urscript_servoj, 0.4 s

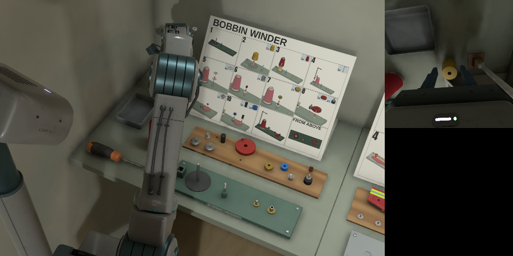R joints -3 36 15 82 -10 63 -61, 624 130 41, 0 0 -100, 99 -16 0, 56. Torso joints 355. Base. Camera -419 -249 1046, 66 21 -72, 31 -95 1
servoj([-0.0560, 0.6305, 0.2630, 1.4362, -0.1747, 1.0951, -1.0606])
rq_move(125)
set_torso([0.355])
set_base([0.000, 0.000, 0.0000])

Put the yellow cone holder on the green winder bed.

rq_move(188)
